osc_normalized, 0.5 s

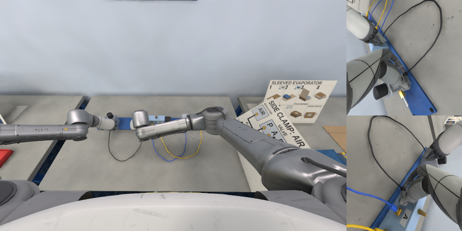R 522 195 50, 44 -31 -84, 5 95 -32, 1, tips 18 40 122, 19 66 123, 7 49 67, -11 47 60. L 523 414 50, 44 30 -84, -4 95 32, 2, tips 18 -39 123, 19 -64 123, 7 -48 68, -11 -47 60. Base. Head 0 53. Camera 129 4 714, 60 0 -80, 0 -100 0

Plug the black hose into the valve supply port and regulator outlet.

[0.012, 0.003, 0.000, 0.000, 0.000, 0.000, 0.72, -0.015, -0.079, 0.002, -0.013, 0.064, 0.002, 0.000, -0.003, 0.040, 0.000, -0.012, 0.031, 0.009, 0.004, -0.002, 0.000, 0.000, 0.000, 0.73, -0.015, 0.072, -0.005, -0.013, -0.062, 0.002, 0.000, 0.006, 0.040, 0.000, 0.012, 0.031, 0.000, 0.000, 0.000, 0.000, 0.000]
